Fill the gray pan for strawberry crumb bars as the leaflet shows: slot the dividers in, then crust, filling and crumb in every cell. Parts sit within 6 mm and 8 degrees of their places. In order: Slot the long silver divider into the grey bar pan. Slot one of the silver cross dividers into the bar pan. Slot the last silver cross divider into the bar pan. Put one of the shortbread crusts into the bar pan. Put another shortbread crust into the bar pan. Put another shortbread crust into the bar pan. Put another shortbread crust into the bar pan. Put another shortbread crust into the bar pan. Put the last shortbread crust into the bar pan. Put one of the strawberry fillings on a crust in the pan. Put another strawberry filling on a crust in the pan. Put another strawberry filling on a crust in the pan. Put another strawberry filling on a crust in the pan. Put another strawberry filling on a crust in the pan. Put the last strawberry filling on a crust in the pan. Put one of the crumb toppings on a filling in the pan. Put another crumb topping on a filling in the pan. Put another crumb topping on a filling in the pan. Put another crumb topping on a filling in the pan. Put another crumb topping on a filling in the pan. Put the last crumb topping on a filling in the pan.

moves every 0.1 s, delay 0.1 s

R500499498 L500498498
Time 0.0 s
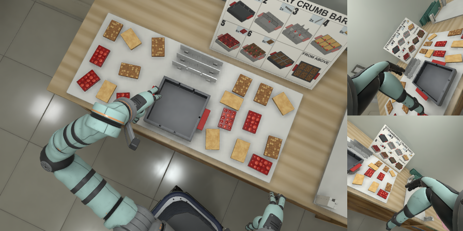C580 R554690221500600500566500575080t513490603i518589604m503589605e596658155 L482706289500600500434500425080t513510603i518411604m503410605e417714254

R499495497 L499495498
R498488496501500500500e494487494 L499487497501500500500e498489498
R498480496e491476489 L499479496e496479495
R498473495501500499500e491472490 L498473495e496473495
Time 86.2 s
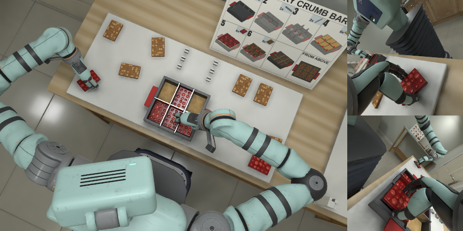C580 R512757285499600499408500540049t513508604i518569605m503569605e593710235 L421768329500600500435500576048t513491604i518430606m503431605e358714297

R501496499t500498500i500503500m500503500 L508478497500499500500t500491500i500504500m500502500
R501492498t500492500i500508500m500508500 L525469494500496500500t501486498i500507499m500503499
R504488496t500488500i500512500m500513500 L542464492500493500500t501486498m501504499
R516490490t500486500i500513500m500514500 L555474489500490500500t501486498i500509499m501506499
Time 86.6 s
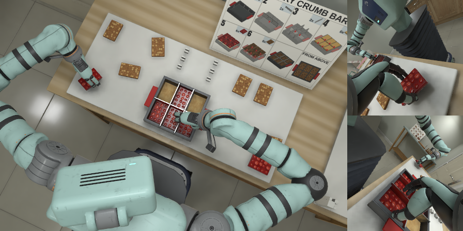C580 R513755285499600499408500540059t513503604i518576605m503575605e594708234 L428759328500600500432500573045t513489604i518431605m503430605e361711301

R531495483 L563487488500489500500m500507499
R545498475500501500500 L566494487500489499500t500487498i499510499
R556499469i500501500 L566497487500489499500
R560499466500501500500 L566498486500489499500
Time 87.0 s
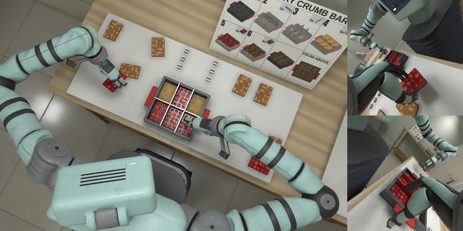C580 R532754276499600500409499541080t513492604i518587605m503587605e600702212 L459754323499600500420499560045t513489604i518431605m503431605e375718313

R560499466 L566498486501488499500
R560499466499502499500 L565498487501488499500
R560501467 L561499488501490498500
R559508468500501499500 L546501491501492498500
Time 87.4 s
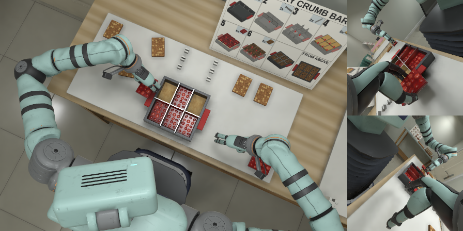C580 R558754261499600500410499543080t513491604i518587605m503587605e598689186 L487754317499600500411499546045t513489604i517432605m503431605e397723322

R555516469500501499500 L530501494500494499500
R542518475 L515500496
R528515484
R514509492
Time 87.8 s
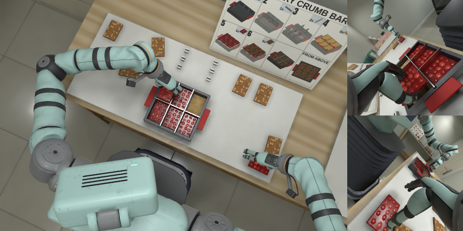C580 R577761251499600500410499544080t513491604i518587605m503587605e594684179 L496754316499600500409499541045t513489604i517432605m503431605e404724323

R503502497
hold
R499498499500501500500
hold
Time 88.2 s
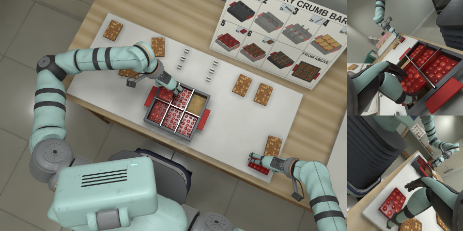C580 R578762250500600500410500544080t513491604i518587605m503587605e594684179 L496754316499600500409499541045t513489604i517432605m503431605e404724323

hold
L499499500
Le501505499
R498499500
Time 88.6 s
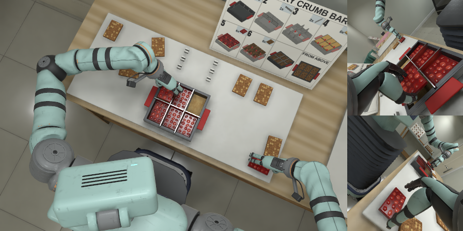C580 R579762250500600500410500544080t513491604i518587605m503587605e594684179 L496755316499600500409499541045t513489604i517432605m503431605e404725323

R497499500
hold
hold
hold
R499506499 L498502500
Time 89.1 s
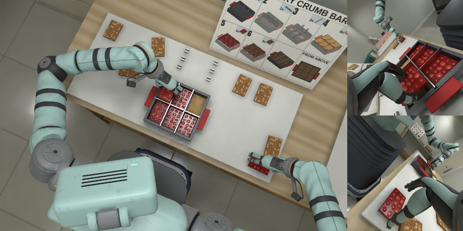C580 R578762250500600500410500544080t513491604i518587605m503587605e594684179 L496755316499600500409499541045t513489604i517432605m503431605e405725323

R498514499 L498506500500501500500
R498514499 L498506500
R499509500 L498505500
R499503499
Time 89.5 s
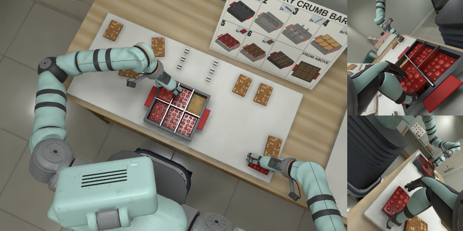C580 R578768250499600500410500544080t513491604i518587605m503587605e596687180 L495757316499600500409499542045t513489604i517432605m503431605e404727322

R499500499
hold
L499500499
Rt500505501i500498500m500497500 Lt500489499i500506500m501504500
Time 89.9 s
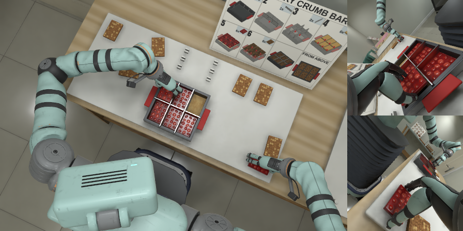C580 R578769250500600500410500544080t513491604i518587605m503587605e596688180 L495757316500600500409500542045t513490604i517432605m503432605e404727322

Rt500507501i500496500m500495500 Lt500496500i500502500m500501500
R498499500i500497500m500495500 L498499499t500501500i500499500m500499500
Rt499500500i500504499m500495500 L498498499t500501500i500499500m500499500
R499497500t500505501i500502499m500499500 Lt500502500i500498500m500498500
